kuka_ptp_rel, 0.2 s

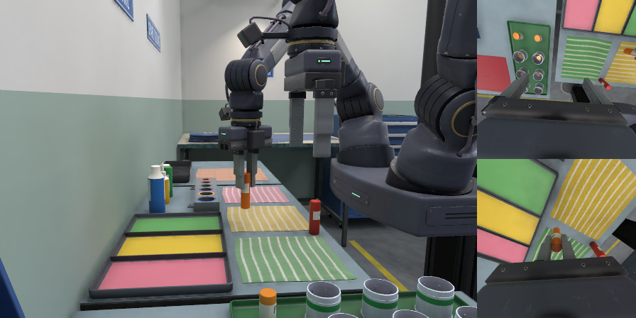R joints -41 55 -6 84 -14 54 106, 443 90 118, 0 1 -100, -86 -51 0, 19. L joints -6 8 -19 106 -19 63 -6, 386 340 233, 0 0 -100, 0 -100 0, 110. Torso joints 530. Base. Camera 539 829 291, -11 -98 -16, -99 11 0

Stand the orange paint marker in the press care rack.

R: PTP_REL {A1 2.16, A2 -3.28, A3 -0.55, A4 2.35, A5 -0.37, A6 0.23, A7 -2.62}
R: GRIP(15.5)
